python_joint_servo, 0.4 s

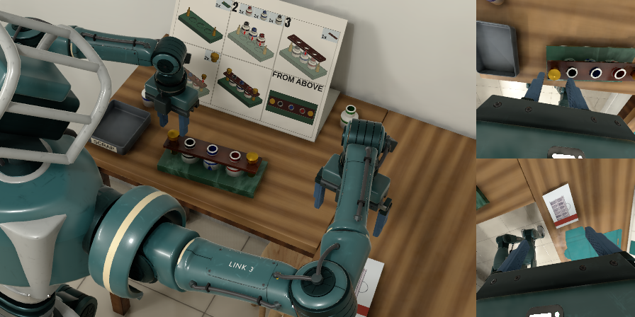R joints -1 105 9 107 106 -93 19, 361 -448 242, 0 0 -100, 0 -100 0, 110. L joints 84 17 -87 87 84 -91 70, 471 25 114, 0 0 -100, 0 -100 0, 43. Torso joints 354. Base. Camera -505 -719 1412, 56 33 -76, 53 -85 2
right.servo_j([-0.026, 1.828, 0.162, 1.872, 1.857, -1.619, 0.332])
right.gripper.move(0.110)
left.servo_j([1.463, 0.295, -1.510, 1.526, 1.465, -1.596, 1.226])
left.gripper.move(0.043)
torso.move(0.354)
base.move(0.000, 0.000, 0.000)

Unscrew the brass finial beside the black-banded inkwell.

right.servo_j([-0.025, 1.825, 0.158, 1.874, 1.853, -1.617, 0.333])
left.servo_j([1.440, 0.296, -1.541, 1.523, 1.445, -1.557, 1.225])
left.gripper.move(0.035)
torso.move(0.355)
